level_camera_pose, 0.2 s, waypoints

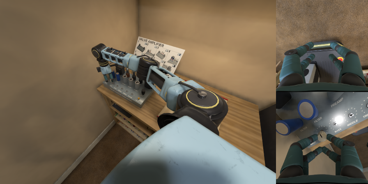R -217 476 516, 0 100 0, 43 0 -90, 18, tips 18 -17 130, 19 18 131, -19 5 127, -19 -5 127. L -214 981 -310, 7 99 -7, -60 10 79, 40, tips 19 28 131, 19 -28 131, -19 -28 131, -19 27 131. Base. Head -47 50. Camera 1399, 0 77 64, 100 0 0
R446619379500600500543500410018t500500500i500500500m500500500r500500500 L447745173507599493440510579040t500500500i500500500m500500500r500500500 B500500500 E500500

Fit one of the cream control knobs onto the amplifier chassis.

R446621379500600500542500409004t500519492i500466481m500482488r500519488 L446745173507599493440510579040m500499500r500501500
